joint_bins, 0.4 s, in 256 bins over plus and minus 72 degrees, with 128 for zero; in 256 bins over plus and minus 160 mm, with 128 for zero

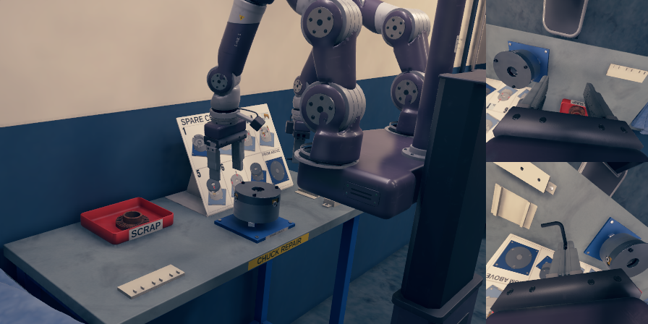R joints 4 23 41 93 11 26 -56, 411 -196 152, -4 9 -100, -66 74 9, 5. L joints 9 9 29 124 20 21 -26, 327 202 220, 0 -12 -99, -2 99 -12, 68. Torso joints 862. Base. Camera -486 1050 616, 64 -71 -30, -73 -68 7

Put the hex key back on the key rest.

140 137 131 120 116 121 95 1 129 130 126 131 102 124 152 185 128 128 128 128
